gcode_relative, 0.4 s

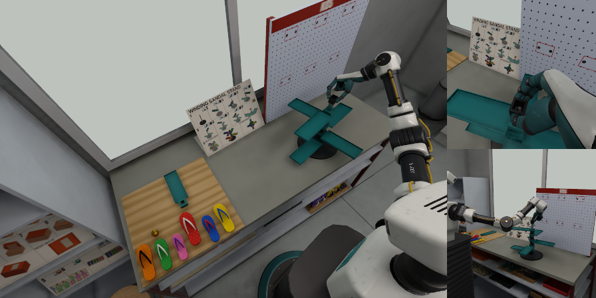R 478 -555 334, -1 54 -84, 100 0 0, 23, tips 15 27 125, 24 65 125, 6 65 125, -10 43 56, -22 42 51. Base. Camera 152 258 1025, 53 -31 -79, -63 -76 -12

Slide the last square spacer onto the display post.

G91 G1 X-0.4 Y-0.7 Z-36.4 A0.0 B0.0 C0.0 S8.3
